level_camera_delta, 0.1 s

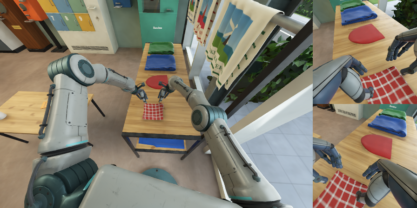R 26 626 532, -41 85 -33, -2 35 94, 45, tips 15 18 122, 21 77 123, 4 77 123, -13 77 119, -28 79 107. L -82 631 524, 44 84 -32, 2 -37 -93, 45, tips 15 -18 122, 21 -77 123, 4 -78 123, -12 -77 119, -28 -79 107. Camera 1482, 0 79 61, 100 0 0

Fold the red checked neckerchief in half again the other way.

R500500500500500500499t500500500i500500500m500499500r500500501l500500500 L500500501t500500500i500499500m500501500r500500500l500500500
